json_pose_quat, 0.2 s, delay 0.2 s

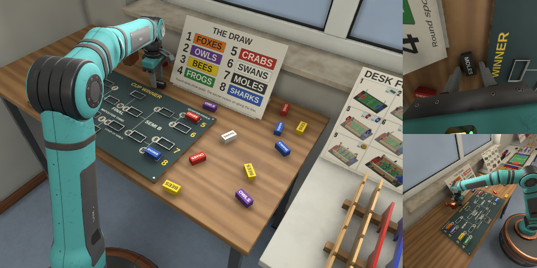R 686 460 825, -1 0 -100, -91 -41 1, 42. Camera 108 -400 1556, 49 51 -71, 72 -69 0
{"arm": {"position": [0.686, 0.460, 0.825], "rotation": [0.002, 0.839, -0.544, -0.003], "gripper": 0.042}}

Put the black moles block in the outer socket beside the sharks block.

{"arm": {"rotation": [-0.002, 0.839, -0.544, -0.002], "gripper": 0.002}}
